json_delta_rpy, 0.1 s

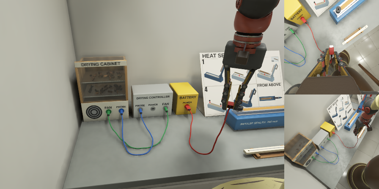R 438 -138 199, 6 -4 -100, -58 -81 0, 17. Base. Camera -5 203 461, 89 -13 -44, -14 -99 0

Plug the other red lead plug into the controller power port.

{"arm": {"position": {"x": 0.7, "y": 15.2, "z": -3.1}, "rotation": {"roll": -0.1, "pitch": 0.1, "yaw": 3.6}, "grip": 0.00}}
